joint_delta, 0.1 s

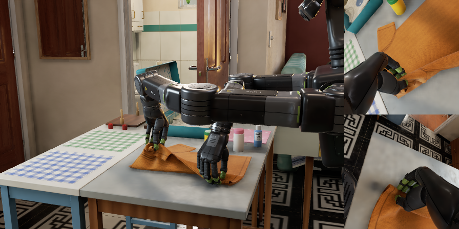R joints 96 9 -92 105 -105 69 -152, 374 100 19, -9 -25 -96, 32 91 -26, 15, tips 15 34 123, 21 62 125, 4 64 125, -12 61 122, -27 63 109. L joints 101 9 -86 53 100 -83 -48, 606 37 75, 0 36 -93, 1 93 36, 4, tips 15 -37 124, 21 -54 126, 4 -56 125, -12 -49 122, -28 -51 109. Torso joints 179. Base. Camera 97 1165 460, 37 -91 -22, -93 -37 -2

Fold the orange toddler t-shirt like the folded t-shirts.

R499502499502499500501487t501509498i500494498m500498499r500497500l500497500 L500500500500500500500497t500498500i500501499m500501499r500500500l500500500 B500500500
